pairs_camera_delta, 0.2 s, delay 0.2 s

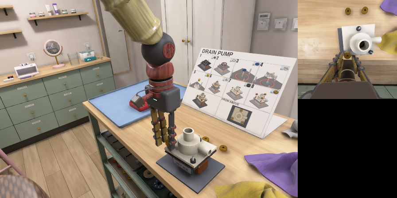R 53 127 584, 11 90 43, 63 27 -73, 31. Camera 466, -11 -90 -42

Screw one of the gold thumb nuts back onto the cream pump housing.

position x=+1 y=+1 z=-1 rotation rx=-0.4 ry=-2.9 rz=-1.2 grip=-13
